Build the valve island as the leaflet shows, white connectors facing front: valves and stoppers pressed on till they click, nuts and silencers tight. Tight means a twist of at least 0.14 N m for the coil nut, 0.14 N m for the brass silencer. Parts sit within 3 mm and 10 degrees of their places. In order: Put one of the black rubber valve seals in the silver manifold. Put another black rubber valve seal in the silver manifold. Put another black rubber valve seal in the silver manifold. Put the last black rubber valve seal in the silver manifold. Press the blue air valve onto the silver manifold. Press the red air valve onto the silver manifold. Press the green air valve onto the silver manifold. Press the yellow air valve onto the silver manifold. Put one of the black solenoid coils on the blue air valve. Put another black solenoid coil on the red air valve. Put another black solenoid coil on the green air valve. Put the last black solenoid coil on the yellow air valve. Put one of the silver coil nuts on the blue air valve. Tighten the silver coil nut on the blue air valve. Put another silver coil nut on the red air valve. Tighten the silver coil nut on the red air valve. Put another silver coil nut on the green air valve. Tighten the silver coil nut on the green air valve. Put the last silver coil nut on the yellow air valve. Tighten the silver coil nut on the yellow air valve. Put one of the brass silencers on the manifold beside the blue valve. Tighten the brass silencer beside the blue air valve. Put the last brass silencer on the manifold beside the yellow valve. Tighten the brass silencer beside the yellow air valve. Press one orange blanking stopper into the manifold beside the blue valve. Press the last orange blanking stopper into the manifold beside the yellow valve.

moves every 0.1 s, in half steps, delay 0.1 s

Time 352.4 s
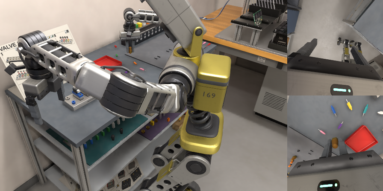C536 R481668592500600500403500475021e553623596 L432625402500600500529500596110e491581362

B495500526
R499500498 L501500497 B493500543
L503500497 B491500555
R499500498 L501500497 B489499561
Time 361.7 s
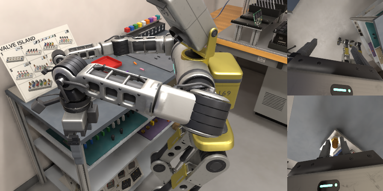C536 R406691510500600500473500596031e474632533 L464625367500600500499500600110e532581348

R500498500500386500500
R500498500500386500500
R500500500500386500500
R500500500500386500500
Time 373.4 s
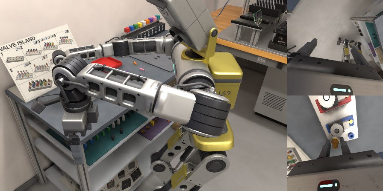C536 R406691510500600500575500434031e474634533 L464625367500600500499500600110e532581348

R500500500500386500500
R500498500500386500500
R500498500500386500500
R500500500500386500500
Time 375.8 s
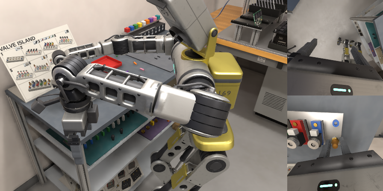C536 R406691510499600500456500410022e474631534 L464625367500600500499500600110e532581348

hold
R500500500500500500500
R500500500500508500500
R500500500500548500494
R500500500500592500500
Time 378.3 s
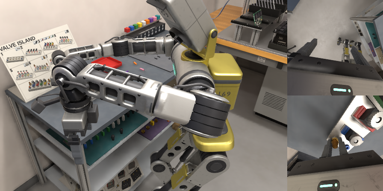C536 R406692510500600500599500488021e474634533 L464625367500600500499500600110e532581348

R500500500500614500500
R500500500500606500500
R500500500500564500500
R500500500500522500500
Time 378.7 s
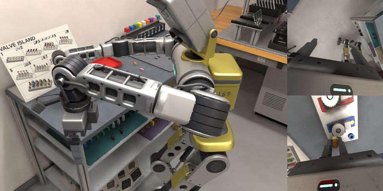C536 R406692510500600500565500424021e474634533 L464625367500600500499500600110e532581348

hold
hold
R500500500500500500515
R500500500500500500510
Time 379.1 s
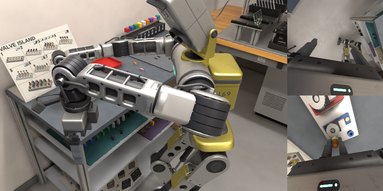C536 R406692510500600500558500418021e474634533 L464625367500600500499500600110e532581348

hold
hold
R500500500500492500500
R500500500500452500500
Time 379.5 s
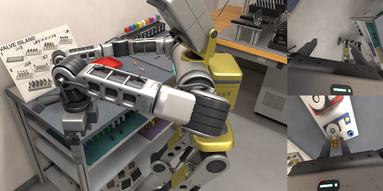C536 R406692510500600500558500419031e474634533 L464625367500600500499500600110e532581348

R500500500500408500500
R499500503500390500500
R501500502500386500500
R500500500500386500500
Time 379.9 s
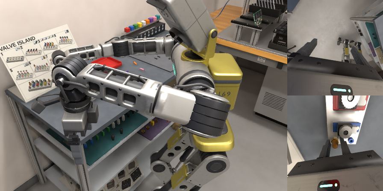C536 R406692510500600500593500463031e474634533 L464625367500600500499500600110e532581348

R500500500500386500500
R500500500500386500500
R500500500500386500500
R499500498500386500500
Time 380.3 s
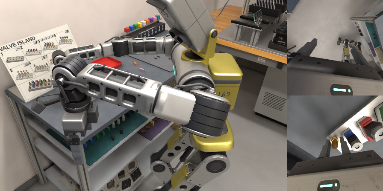C536 R406692510500600500588500547031e474633534 L464625367500600500499500600110e532581348

R500500500500386500500
R500500500500386500500
R500500500500386500500
R500498500500386500500
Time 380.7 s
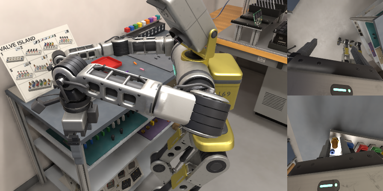C536 R406692510500600500520500598031e474633534 L464625367500600500499500600110e532581348

R500498500500386500500
R500500500500386500500
R500502500500386500500
R500500500500386500500
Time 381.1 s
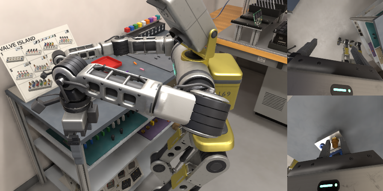C536 R406692510500600500430500571031e474632534 L464625367500600500499500600110e532581348

R500500500500386500500
R500500500500386500500
R500500500500386500500
R500500500500386500500
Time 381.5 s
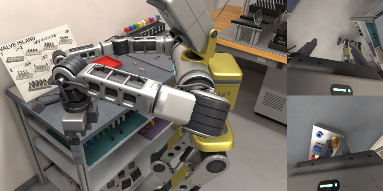C536 R406692510500600500400500492031e474632534 L464625367500600500499500600110e532581348

R500500500500386500500
R500500500502386499500
R500500500502394499500
R500500500500434500500
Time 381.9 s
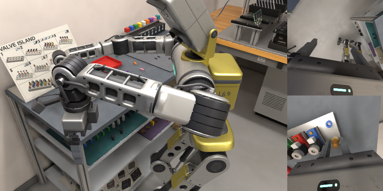C536 R406692510499600500434500425031e474631534 L464625367500600500499500600110e532581348

R500500500500478500485
hold
hold
R500500500500500500500
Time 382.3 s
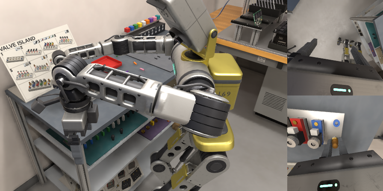C536 R405692510499600500458500409021e474631534 L464625367500600500499500600110e532581348

R500500500500500500494
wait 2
R500500500500548500500
R500502500500598500500
R501502502500614500500
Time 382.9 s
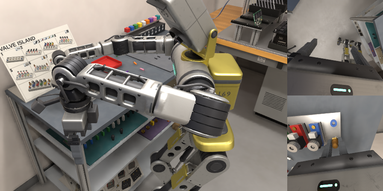C536 R405692510499600500428500430021e474631534 L464625367500600500499500600110e532581348

R501502502500616500500
R501502502500616500500
R501502502498616501500
R501502502498616501500
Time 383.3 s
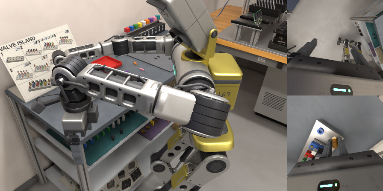C536 R405692510500600501400500500021e474632534 L464625367500600500499500600110e532581348

R501502502500616500500
R503502501500614500500
R503502501500614500500
R501502502500616500500
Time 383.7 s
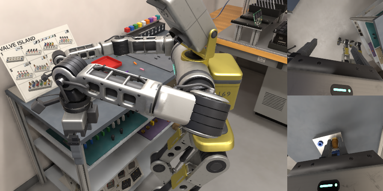C536 R406692510500600500445500583021e474632534 L464625367500600500499500600110e532581348

R501502502500616500500
R500502500500616500500
R502502499500616500500
R503502501498616501500
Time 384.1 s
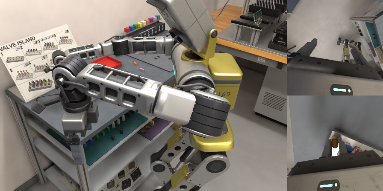C536 R406692510500600500530500595021e474632534 L464625367500600500499500600110e532581348

R503502501498616501500
R503502501500616500500
R502502499499616498500e501510493
R502502499499616498500
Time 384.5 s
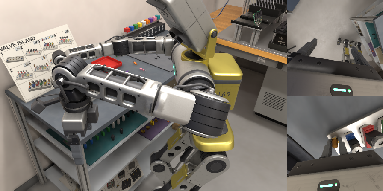C536 R406692510499600500587501549022e474633534 L464625367500600500499500600110e532581348

R501502502500610500500
R502502504500570500500
R502502504500526500500
hold
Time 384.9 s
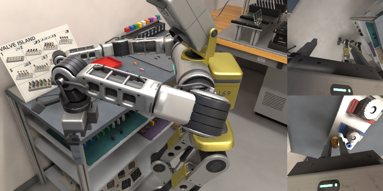C536 R406692510499600500599501487023e474634534 L464625367500600500499500600110e532581348

hold
R503502501501500497514
R503502501501500497508
hold
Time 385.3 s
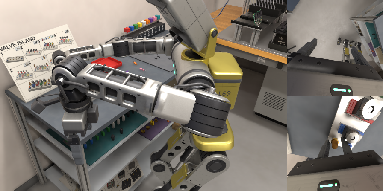C536 R406692510500600500599500486035e474634533 L464625367500600500499500600110e532581348

hold
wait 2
R499478498
R499454498
R498424501
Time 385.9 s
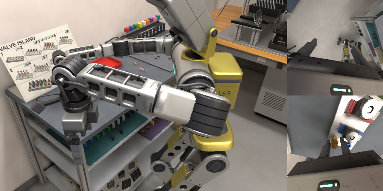C536 R406690510500600500599500487031e474633533 L464625367500600500499500600110e532581348

R502406506
R528414525500496500500
R555440548500494500504
R573472569500492500500
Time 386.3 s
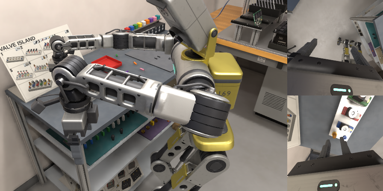C536 R408672512500600500599500488031e475626539 L464625367500600500499500600110e532581348

R583498576499492498500
R584508575499492498500
R584510573499492498500
R585508570499490498500
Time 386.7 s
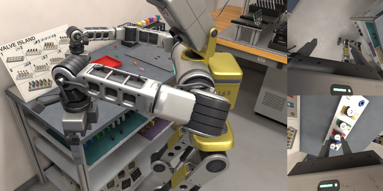C536 R427669530499600500600501494035e491628568 L464625367500600500499500600110e532581348

R586508569499490498500
R586506569499492498500
R585506572499492498500
R586508574499490498500
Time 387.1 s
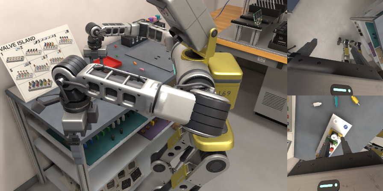C536 R444670544499600500600501500035e504628581 L464625367500600500499500600110e532581348

R586506574499490498500
R584506573501492497500
R582506574501492497500
R582508574500490500500
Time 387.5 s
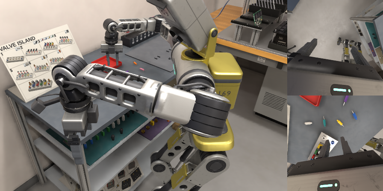C536 R464672562500600500600500508035e532624592 L464625367500600500499500600110e532581348

R582508574500490500500
R582508574500492500500
R584506573499492498500
R584504573499492498500
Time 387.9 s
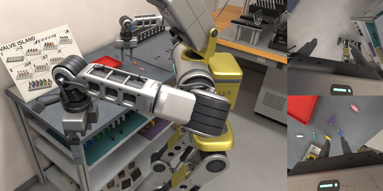C536 R480673577499600500599501514035e550619594 L464625367500600500499500600110e532581348

R583504571500492500500e585480479
R583504571502490499500
R585504572500490500500
R585504572500492500500
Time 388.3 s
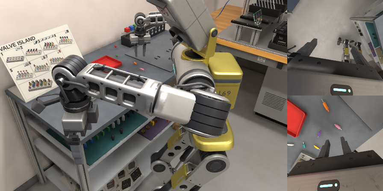C536 R501674595500600500598500522035e574612588 L464625367500600500499500600110e532581348

R583504571502492499500
R581504572502490499500e545496474
R582504574500490500500e538500477
R584504573500492500500e533502479
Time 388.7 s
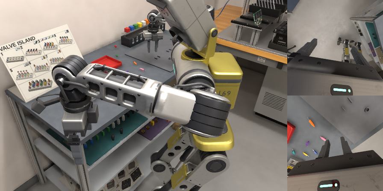C536 R517675610499600500596501528035e583610583 L464625367500600500499500600110e532581348

R583502571502492499500e527502482
R583502571501490497500e517502488
R581504572499490498500e510508493
R584508573500492500500
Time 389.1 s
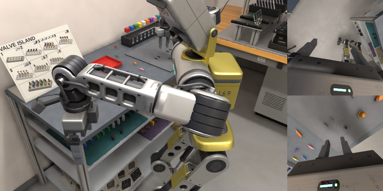C536 R535676626500600500594500534035e589611579 L464625367500600500499500600110e532581348

R583512571502492499500
R567516560502492499500
R546522546502494499500
R524526525
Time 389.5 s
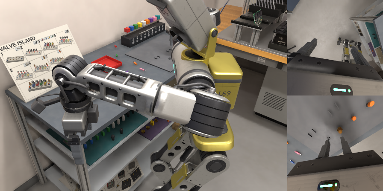C536 R554679642500600500592501540035e588614580 L464625367500600500499500600110e532581348

R505524507
R498514501
R497504499500500500500
hold
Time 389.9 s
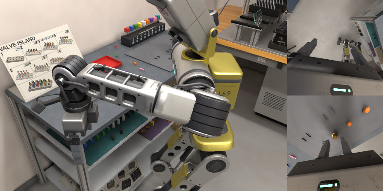C536 R555683644500600500591500541035e587615581 L464625367500600500499500600110e532581348

R500500500
R500502500
R502516499500502500500
R501532497500506500500
R499548498500506500500e499524503
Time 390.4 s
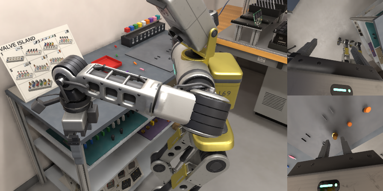C536 R555685644500600500591500540035e587616581 L464625367500600500499500600110e532581348

R497558499500504500500
R498548501
R500530500
R499512498
